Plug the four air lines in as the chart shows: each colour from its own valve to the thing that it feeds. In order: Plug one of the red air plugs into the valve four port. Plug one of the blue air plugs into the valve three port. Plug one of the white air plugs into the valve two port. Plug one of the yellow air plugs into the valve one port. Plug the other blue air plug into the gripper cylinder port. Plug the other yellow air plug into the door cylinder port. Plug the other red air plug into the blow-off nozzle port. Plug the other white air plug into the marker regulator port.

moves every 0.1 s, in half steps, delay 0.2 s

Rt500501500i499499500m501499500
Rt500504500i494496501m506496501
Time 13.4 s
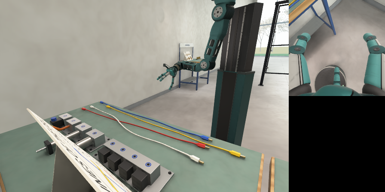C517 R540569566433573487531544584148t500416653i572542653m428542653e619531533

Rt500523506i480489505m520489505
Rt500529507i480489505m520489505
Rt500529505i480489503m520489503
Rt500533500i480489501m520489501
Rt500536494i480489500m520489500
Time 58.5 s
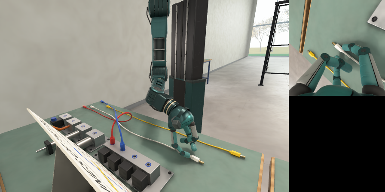C517 R541588358535587464440550562037t500529607i522513652m477513653e520532453

hold
R500500500
hold
Ri491495501m509495500
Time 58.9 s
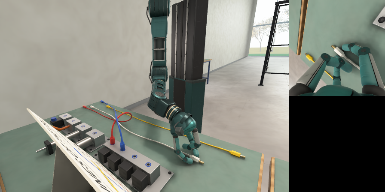C517 R541590357535587464440550562038t500530606i522513652m477513653e520532452

Ri489493498m512493497
Ri488493497m513492496
Ri486492494m514492494
Ri487492495m513492495
Ri486492494m514492494
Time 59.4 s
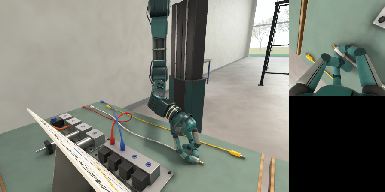C517 R541589357535587464440550562022t500529607i512507651m488507651e520532452

Ri486492493m514492493
Rt500500499
Rt500500498
hold
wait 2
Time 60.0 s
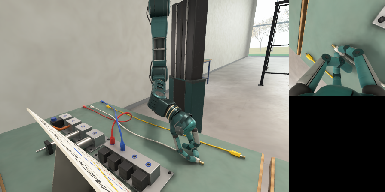C517 R541589357535587464440550562020t500529605i511507652m489507652e520532452

R493486506
R487470512499498502500
R472456511503492514500
R461448507508484529500
R453450500514480542500
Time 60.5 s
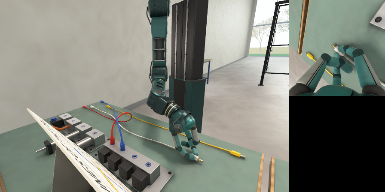C517 R539586359534587464439549562020t500529605i511507652m489507652e520532454

R451458494517478547500
R452464491518478549500
R453468489519478552500
R455472490519478552500
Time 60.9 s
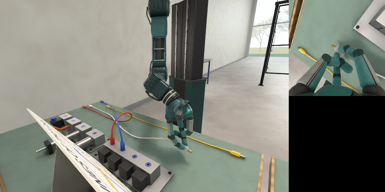C517 R528576359507597478418519554020t500529605i511507652m489507652e519530446

R455472490520478550500
R455476488520478550500
R456478486519478552500
R458482487519478552500
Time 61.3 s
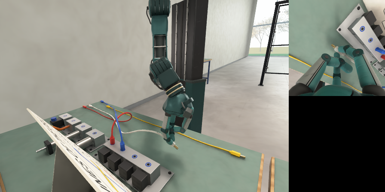C517 R519571357479597488410485542020t500529605i511507652m489506652e520527434

R457482488520480550500
R457486488520480550500
R457488490520478550500
R455496490519478552500
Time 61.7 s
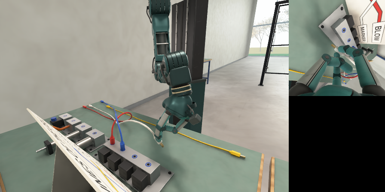C517 R509567355447584495417449524020t500529605i511507652m489506652e524523425

R453502489520480550500
R455516490517482545500
R456528492514484537500
R467538496509490522500
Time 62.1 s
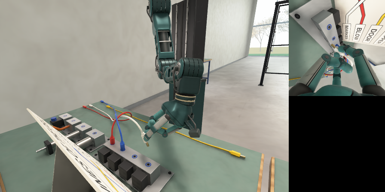C517 R497566352419558495441419502020t500529605i511507652m489506652e527520421

R480536497
R492524499
R497510501
hold
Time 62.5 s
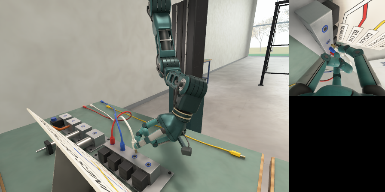C517 R492572351414550494450413496020t500529605i511507652m489506652e527519419

hold
hold
R500502500
hold
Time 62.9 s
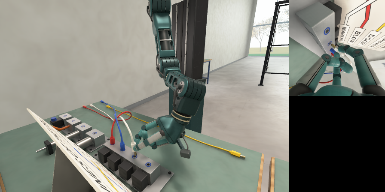C517 R492573351414550493450414497020t500529605i511507652m489506652e527519420

R500500500
hold
hold
R497502501504500500500
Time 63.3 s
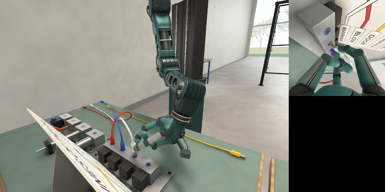C517 R492573351414550493450414497020t500529605i511507652m489506652e527519419

R493504502508500501500
R493506502510500502500
R496508500506500500500
R498506499504500500500
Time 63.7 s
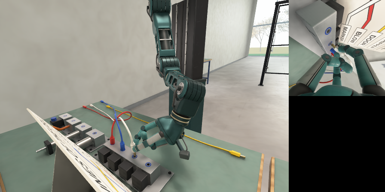C517 R491574352414550496450414493020t500529605i511507652m489506652e526518418

R498504499
hold
hold
hold
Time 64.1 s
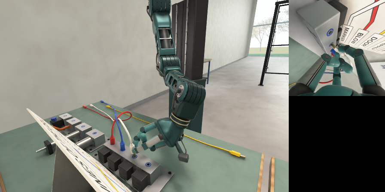C517 R491575351414550497450414491020t500529605i511507652m489506652e526517416

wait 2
R501500503
hold
R501504503
R502506501
R503506499
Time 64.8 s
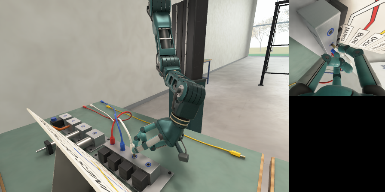C517 R491575352414550497450414491020t500529605i511507652m489506652e526517417

R504504500
R506504500
R506506502
R504508501
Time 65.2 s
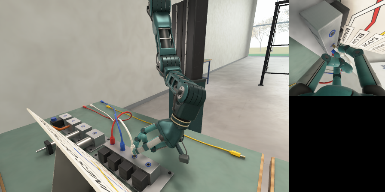C517 R492576352414550497450414491020t500529605i511507653m489506652e527517416

R500512500
R500512500
hold
hold
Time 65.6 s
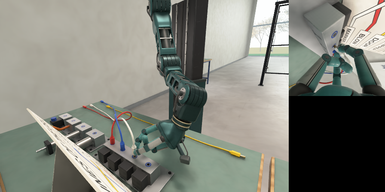C517 R492578352413550497450414491020t500529605i512507653m489506652e527517416

hold
Ri508505500m492505500
Ri508505499m492505499
Rt500500501
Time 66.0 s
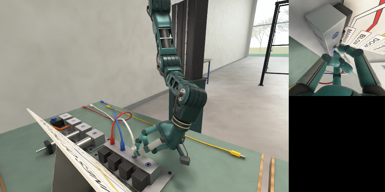C517 R492578352414550497450414491021t500529605i512507652m488507652e527517416

Ri505503500m495503500
Rt500500502i500500501m500500501
Ri498499501
Rm502499501
hold
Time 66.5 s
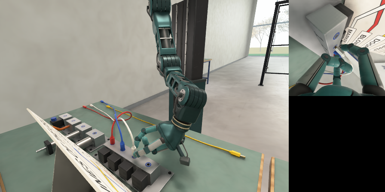C517 R492578352414550497450414491032t500530606i519511652m481511652e527517416

hold
R498490499496502500500
R496482499494506500500
R490480498492508499500
R486482497494508500500
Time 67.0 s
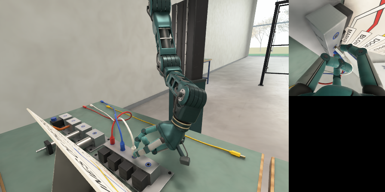C517 R492577352414550496450414493030t500529607i517510653m483510653e527517417

R490488498496506500500
R496494499497502501500
hold
hold
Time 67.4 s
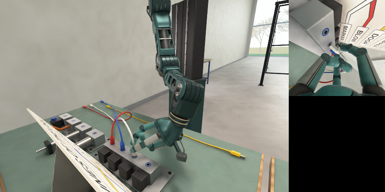C517 R490574351414551499449414499030t500530607i517510653m483510653e526517417

Ri495497500m505497500
Ri488493496m513493496
Ri487493496m513492496
Ri488493495m514492494
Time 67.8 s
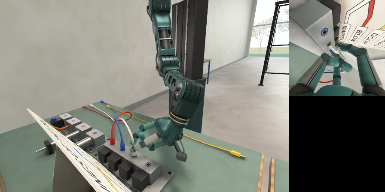C517 R490574351414550498450414499026t500529607i515509653m485509653e526517417

R500502500i486492493m515491491
hold
Rm515491491
Rt500500498
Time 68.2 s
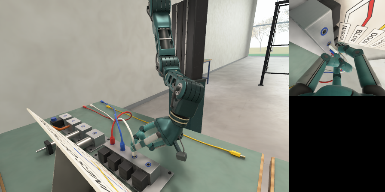C517 R490573351413550498450413499019t500529607i510506652m489506652e526517417

Rt500500497
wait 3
R498504499
R498506499
R498510499
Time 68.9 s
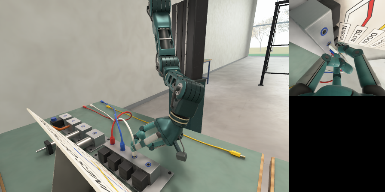C517 R490573351413550498450413499019t500529604i510506652m489506652e526517417

R500514500
R500516500
R500518500
R500520500
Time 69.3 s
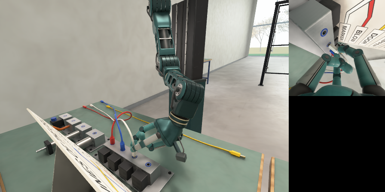C517 R490574351413550498450413500019t500529604i510506652m489506652e526517416

R500522500
hold
R499516502
hold
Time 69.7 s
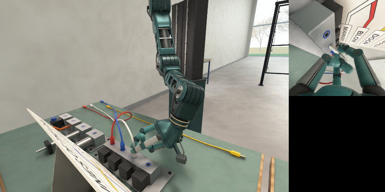C517 R490575351413549498451413500020t500529604i510506652m489507652e526517416

hold
hold
hold
R499508502
R499502502
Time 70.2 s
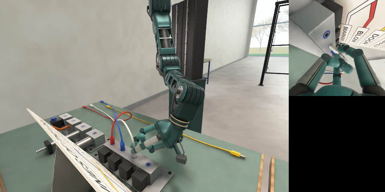C517 R490575351413549498451413500020t500529604i510506652m489507652e526517416

R498498499
R498494499
R500494500
R500494500
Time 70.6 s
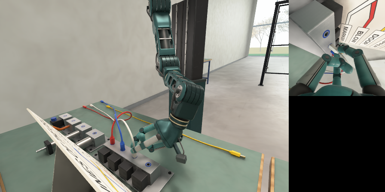C517 R490575351414550498450414499019t500529604i510506652m489506652e526517416

hold
hold
hold
hold
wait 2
